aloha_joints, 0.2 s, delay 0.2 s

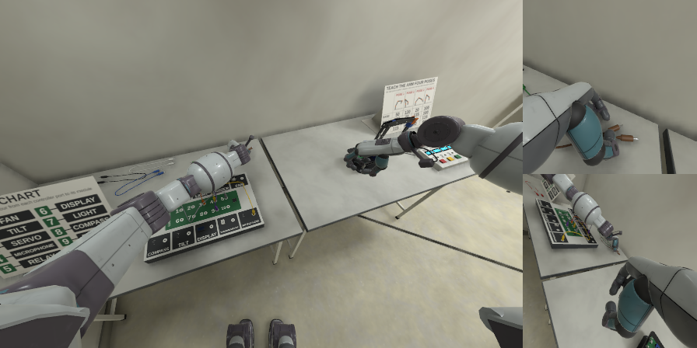R joints 78 81 -79 112 99 -46 -31, 564 -371 230, 0 -1 -100, 58 82 0, 5, tips 24 40 133, 27 77 136, 9 54 93. L joints 57 20 -63 65 -3 -55 132, 916 109 14, 56 -36 -75, -54 -84 0, 11, tips 24 -35 133, 26 -79 135, 9 -54 93. Torso joints 546. Base. Head 0 51. Camera 135 -1 740, 63 0 -78, 0 -100 0
[1.002, 0.354, -1.100, 1.139, -0.061, -0.968, 2.306, 0.10, 0.024, -0.035, 0.133, 0.026, -0.079, 0.135, 0.009, -0.054, 0.093, 1.354, 1.407, -1.378, 1.963, 1.736, -0.805, -0.547, 0.04, 0.024, 0.040, 0.133, 0.027, 0.077, 0.136, 0.009, 0.054, 0.093, 0.546, 0.000, 0.000, 0.000, 0.000, 0.888]

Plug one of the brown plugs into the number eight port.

[0.993, 0.413, -1.092, 1.257, -0.032, -1.028, 2.286, 0.08, 0.024, -0.037, 0.134, 0.026, -0.079, 0.136, 0.009, -0.055, 0.093, 1.354, 1.406, -1.379, 1.962, 1.736, -0.805, -0.547, 0.04, 0.024, 0.040, 0.133, 0.027, 0.077, 0.136, 0.009, 0.054, 0.092, 0.546, 0.000, 0.000, 0.000, -0.001, 0.885]
